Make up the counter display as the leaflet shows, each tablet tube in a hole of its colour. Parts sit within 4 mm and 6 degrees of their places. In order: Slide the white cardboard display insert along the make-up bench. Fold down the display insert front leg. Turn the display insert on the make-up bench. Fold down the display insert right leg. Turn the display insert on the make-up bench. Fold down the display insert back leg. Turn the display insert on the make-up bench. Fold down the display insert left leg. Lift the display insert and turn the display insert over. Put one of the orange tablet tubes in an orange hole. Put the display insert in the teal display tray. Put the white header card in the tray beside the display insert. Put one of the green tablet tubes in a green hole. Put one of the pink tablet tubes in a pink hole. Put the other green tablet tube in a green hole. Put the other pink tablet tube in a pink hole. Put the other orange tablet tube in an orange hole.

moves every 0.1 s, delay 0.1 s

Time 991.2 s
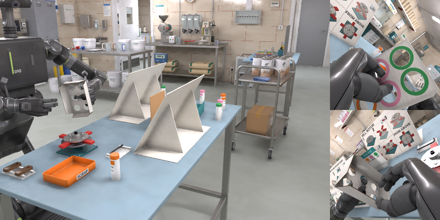C518 R374586561548519586587501451018t515530624i523563625m507563625r490540566l479539559e257566510 L398588584456499410410507544000t515461624i516446624m506456569r490459561l479460555e392592714

R482493493490499505500 L508498521504507500500t500499500
R488494493492499504500 L508498520504507500500i500500501m500500501r500500501l500500501
R494496493493500504500 L507498517503506501500t500499500m500500502
R499498493493500504500 L506498515503506501500t500499500r500500502l500501502
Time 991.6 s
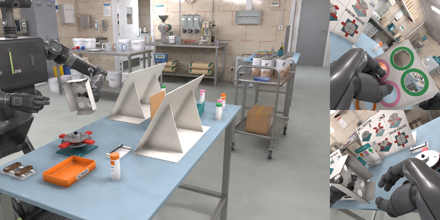C518 R367584558546532583587501451018t515530624i523563625m507563625r490540566l479539559e252551509 L400587592448504415415505552000t515462624i516444626m506456569r490459562l478460556e393586721

R500498493493500504500 L506498514503506501500i500501499m500500502
R501498494492500504500 L506497513504506499500t500499500r500500502
R501498493492500505500 L504496512505504498500
R501498492492500505500 L503496512506503497500m500500501l501500501
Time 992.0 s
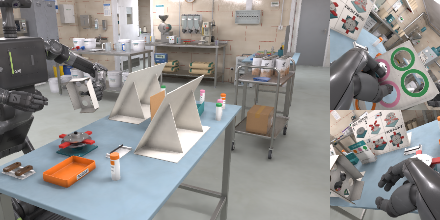C518 R367584555544543579587501451018t515530624i523563625m507563625r490540566l479539559e253542508 L403587597442508419419502559000t515462624i516444625m506456571r490459564l478461557e392582725

R501498489490500505500e506473500 L503496512508502496500
R502498488488501506500e504481501 L504495512510502495500
R501498488488500507500e502486501 L504494512511501494500
R501498489488500508500 L503496512512501494500
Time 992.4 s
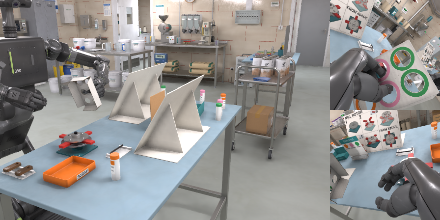C518 R367583551541556572587500450018t515530624i523563625m507563625r490540566l479539559e255532507 L404586602440520422421499561000t515462624i516444625m506456572r490459564l479461558e397569729

R501496489487500508500e502493501 L503495512512500493500
R502498489487501507500 L503496511511500493500
R502498489488500507500e504499499 L503495510511501494500e504463502
R503496489488500507500 L502493509512501494500e501472501
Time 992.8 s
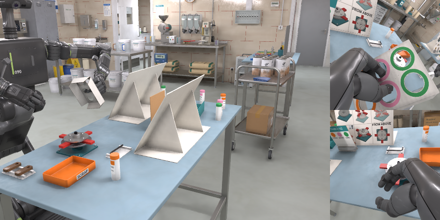C518 R368584546535572561586501449018t515530624i523563625m507563625r490540566l479539559e256529508 L405585607443537427421497561000t515462624i516444625m506456572r490459564l479461558e401551731

R503498488488501507500e508497498 L501496507513501494500m500500501
R503498488487501507500e509498498 L502497507512500493500
R503498488487501507500e511498498 L501496505512500493500
R503499489487500507500 L500498505512501493500
